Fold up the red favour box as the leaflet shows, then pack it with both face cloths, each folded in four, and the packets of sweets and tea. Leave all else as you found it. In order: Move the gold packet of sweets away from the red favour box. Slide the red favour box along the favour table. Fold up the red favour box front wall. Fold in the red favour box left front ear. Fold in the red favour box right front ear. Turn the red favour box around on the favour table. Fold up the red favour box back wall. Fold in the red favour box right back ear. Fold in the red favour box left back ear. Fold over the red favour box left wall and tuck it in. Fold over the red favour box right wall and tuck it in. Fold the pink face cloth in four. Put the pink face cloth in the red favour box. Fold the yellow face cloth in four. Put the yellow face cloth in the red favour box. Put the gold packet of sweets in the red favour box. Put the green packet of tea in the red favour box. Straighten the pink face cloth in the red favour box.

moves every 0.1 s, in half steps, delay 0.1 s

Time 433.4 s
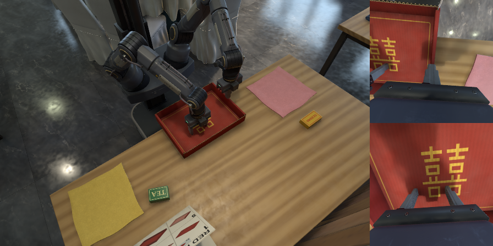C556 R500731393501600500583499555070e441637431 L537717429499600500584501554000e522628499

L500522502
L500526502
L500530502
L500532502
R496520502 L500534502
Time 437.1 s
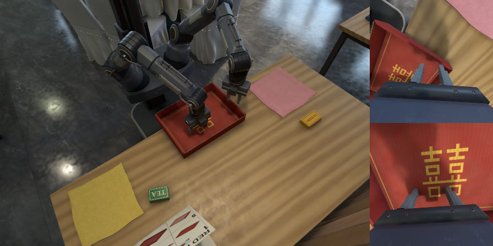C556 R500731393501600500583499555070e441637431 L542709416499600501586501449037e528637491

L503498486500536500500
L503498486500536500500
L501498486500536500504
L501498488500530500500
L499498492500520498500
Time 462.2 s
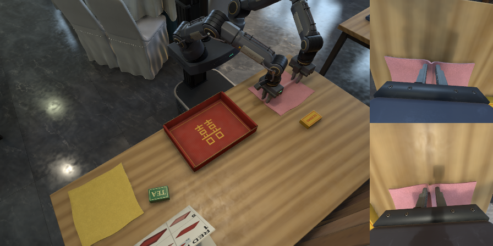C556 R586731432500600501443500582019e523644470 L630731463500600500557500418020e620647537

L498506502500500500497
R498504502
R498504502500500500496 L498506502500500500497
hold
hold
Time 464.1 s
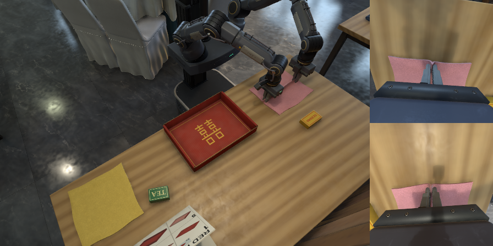C556 R586731432500600501443500582005e523644470 L630731463500600500557500418005e620648537

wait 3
R500496500 L500498502
R500488498 L500490502
R500478498 L502478500
R498470500 L500468500
R498464498 L502462498
R500460496 L502462496
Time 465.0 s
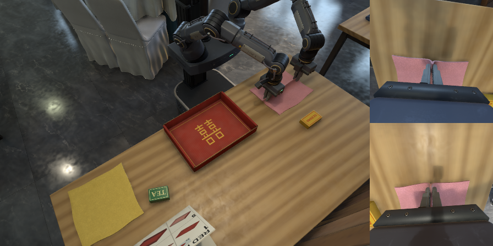C556 R586727432500600501443499582005e522643470 L631727463500600500557500418005e619646537

R503454492 L505458491
R505450491 L507452491
R507450491 L507450491
R507452491 L507450489
R507454489 L507452489
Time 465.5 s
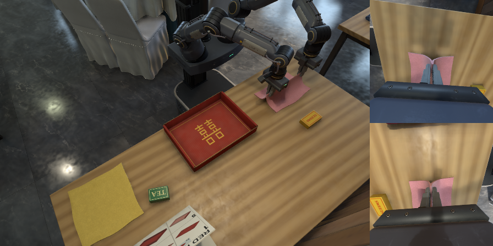C556 R588716430500600501443499582005e523642472 L632716461500600500557500418005e617645537

R507458489 L507454489
R507458489 L507458489
R507460489 L507462489
R505464491 L507466491
R503472494 L506472495
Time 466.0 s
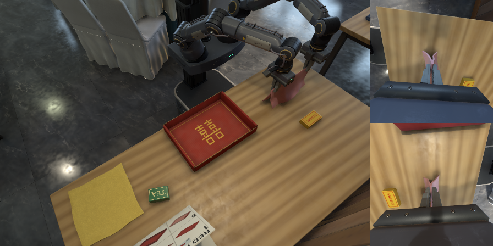C556 R590705426500600501443499582005e526644472 L634705457500600501557500418005e615646533

R502484498 L502484498
hold
hold
hold
hold
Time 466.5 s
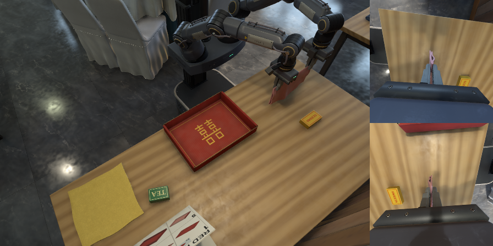C556 R591701425500600501443499582005e527645472 L635702456500600501557500418005e614647532

hold
hold
hold
hold
hold
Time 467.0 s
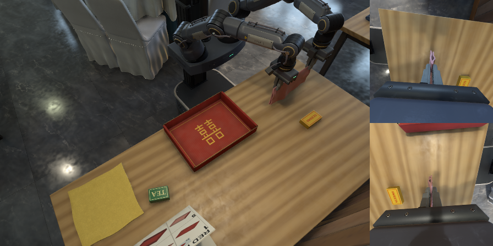C556 R591701425500600501443499582005e527645472 L635702456500600501557500418005e614647532

hold
hold
hold
hold
hold
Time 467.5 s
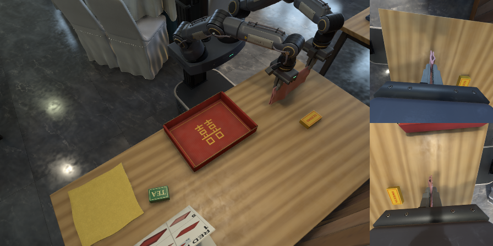C556 R591701425500600501443499582005e527645472 L635702456500600501557500418005e614647532

hold
hold
hold
hold
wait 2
R494502505496500498500 L497502508498500498500
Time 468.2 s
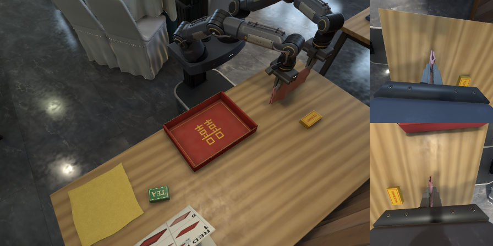C556 R591701425500600501443499582005e527645472 L635702456500600501557500418005e614647532

R491508511491500495500 L491508513493500495500
R486514517487500491500 L486514521489500491500
R482518522485500489500 L482516524485500489500
R480518526485500489500 L482518526485500489500
R480516528485500489500 L482518526485500489500
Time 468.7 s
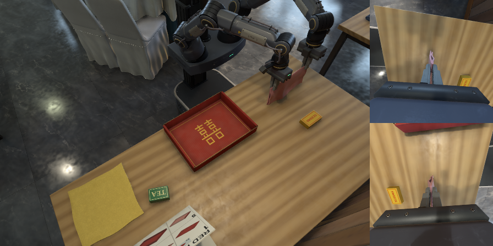C556 R588705429506599492443510582005e520637475 L632705460506599492557490418005e615639540

R480518528485500489500 L484520526485500489500
R480520528485500489500 L484520526483500489500
R482522528483500489500 L482520528483500489500
R482522528483500487500 L481522530483500487500
R480522528483500487500 L481522530483500487500
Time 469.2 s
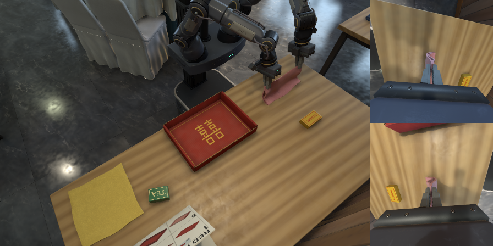C556 R584710436515596478445527579005e510627482 L628711467516596479555474421005e613631553

R478522528481500488500 L480522528483500487500
R480522526481500488500 L482524526483500487500
R482524524483500487500 L482526526483500487500
R486526521483500487500 L484528524483500487500
R486528521483500489500 L484528524483500487500
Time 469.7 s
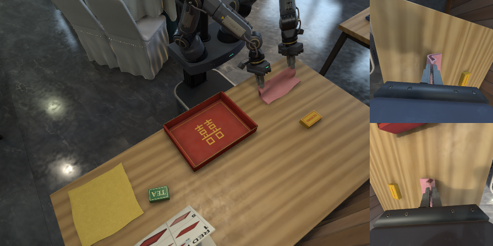C556 R579717442525590464449544573005e504621489 L624717473526590464552456427005e609624561

R486528521483500489500 L486526523485500487500
R486528519485500489500 L486524521485500487500
R487526517485500489500 L489522517485500489500e481494492
R489522515487500491500 L489522513487500491500e487498487
R491518513489500493500e563502577 L493520511489500493500e491500487
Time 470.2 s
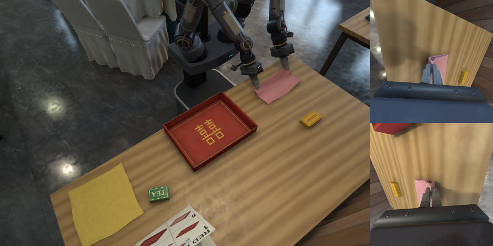C556 R576724447534581452453559566005e510618500 L621724478534581452546442433005e602621561

R487518511492502497500e547506554 L495516510491500495500
R487516509494502497500e512504501 L497514510493500495500
R491512507493502495500 L497512508493500495500
R494508503491502493500 L496508504493498495500
R498506502493500495500 L498504504496498496500
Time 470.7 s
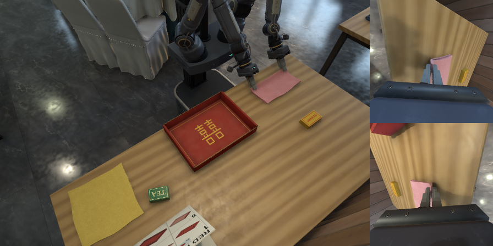C556 R574728449537576447456564562005e518619507 L619729480537576447543435437005e602621559

hold
L500500502498500498500
R498496500
hold
R498498500500500500514 L500498502500500500514
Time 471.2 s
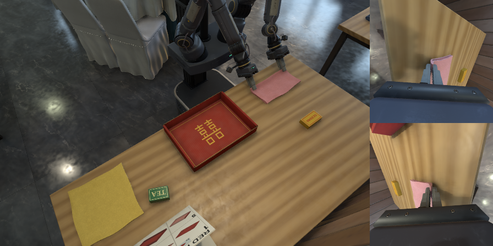C556 R574729450538575446457566561005e516619503 L619729480538575446543434439005e603622558

R500496498500500500504 L500496500500500500504
R502492496500500500512 L502494498500500500512
R502492496 L502492496
R502492496498500500508 L501492494500500498521
R501492494 L501492494
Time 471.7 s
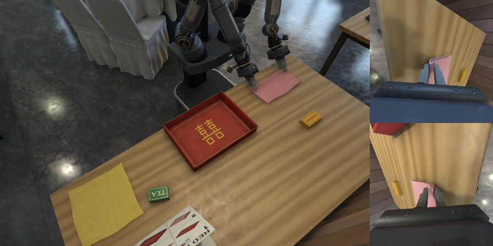C556 R575728449538575446457566561024e516619504 L620728480538575446543434439021e603622558

R503492494 L502492496
R500488502 L496486502
R493482511500500498504 L491482511500500500504
R487476517 L487478517
R487476517e487488533 L489478517
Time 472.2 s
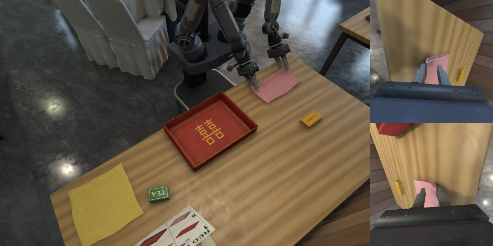C556 R574725449538574445457567561030e515618506 L619725480539575446543434439030e602621560

R491482515506506499500e502492544 L495482514502500502500
R499488510510512499505e509498535 L501488510506500503503
R509490507516518497500 L505490510511500507500
R509492509520522496503 L505488514513500509500e491492517
R507490509524526494500 L507484513513498509500
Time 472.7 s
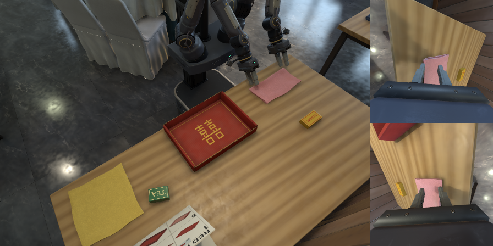C556 R574721452535578448465562570038e513616513 L619722483536579450545438435033e599618565

R509488511526528494503 L505484514513500511503
R511488511526528494500 L507486513515500511500
R511488513526526496503 L507486515515500511500
R509492511526526496500 L507486513515500509500
R511492511524528496500 L507484513513500511503
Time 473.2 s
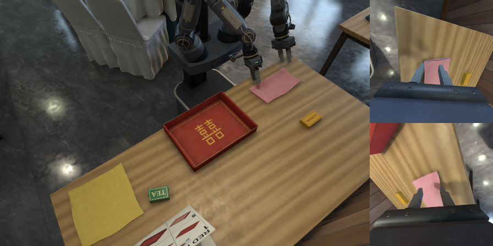C556 R577719454527587459486546588044e507616502 L621718487529587460550451429036e601618571

R517494509522530496500 L507486511515500511500
R520496504518532498504 L507486511515500511500
R522498500516532501500 L511488509515500509500
R524498498514532501500 L515488507513500509500
R526496498516534501500 L518488502513500509500
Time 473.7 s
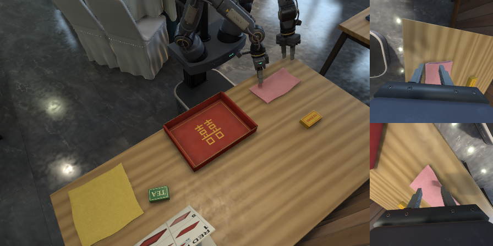C556 R582718455519593468512530595048e510619499 L624715489521594472554465423039e605619573

R526498498516534501504 L520488500511500509506
R526498500514534501500 L520488498511500509500
R526498502514534501500 L520488498511500507503
R528498503514532501500 L520490498511500507500
R528500501516532503503 L522490498513500507500
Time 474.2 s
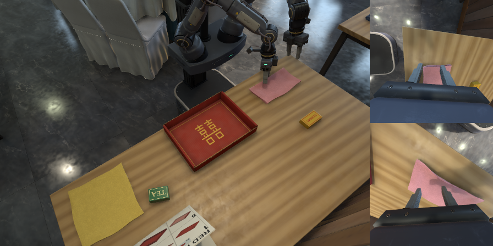C556 R589717455510597477540518590052e519623497 L629712489514597482556477420045e608621570

R528500501516532503500 L524490498513500509500
R526500500516534501500 L522488498511500509500
R528502499514534501500 L522488500511500507500
R528502497514534501504 L522488500511500507500
R528500497514532501500 L522488500511500507500
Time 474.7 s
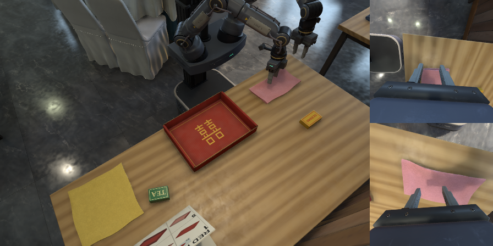C556 R597718455503599489565507576059e529630494 L635709488506599492557490418042e612625565

R526498500514532501500 L522486500511500507505
R522498502514528501500 L518488498511500507500
R516498503510522499500 L514490499509500505500
R510498501506512499500 L506494499
L500496500502500500497
